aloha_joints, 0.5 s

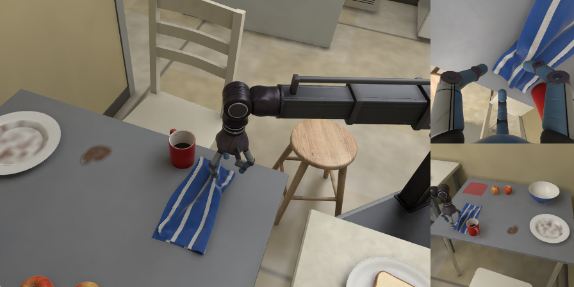R joints 22 151 151 0 -90 22, 735 -283 60, 0 0 -100, 72 -70 0, 67, tips 0 -38 147, 43 24 147, -32 19 147. Torso joints 556. Camera 1090 312 897, -31 -60 -73, -91 41 5
[0.392, 0.151, 0.151, 0.000, -1.570, 0.379, 0.47, 0.000, -0.038, 0.147, 0.043, 0.024, 0.147, -0.032, 0.019, 0.147, 0.556]

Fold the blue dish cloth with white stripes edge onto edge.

[0.408, 0.168, 0.168, 0.000, -1.570, 0.401, 0.48, 0.000, -0.038, 0.147, 0.044, 0.025, 0.146, -0.032, 0.018, 0.146, 0.556]
